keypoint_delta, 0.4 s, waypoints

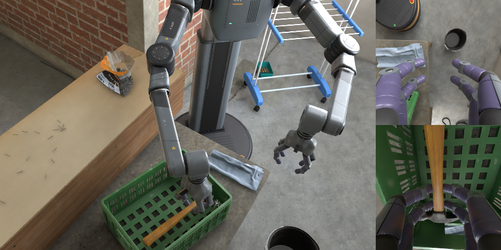R 112 1230 657, 6 100 -3, -65 6 76, 14, tips 22 -17 174, 22 16 174, -22 19 175, -22 -18 174. L 490 1154 817, 0 100 0, 85 0 -53, 59, tips 22 40 176, 22 -39 176, -22 -39 176, -22 39 176. Camera 1354, 5 76 65, 100 -7 0

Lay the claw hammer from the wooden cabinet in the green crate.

R501567502492502509510500488t500525488i500462478m500460478r500540477 L501500502495500500503500496i500500500m500500500r500500500
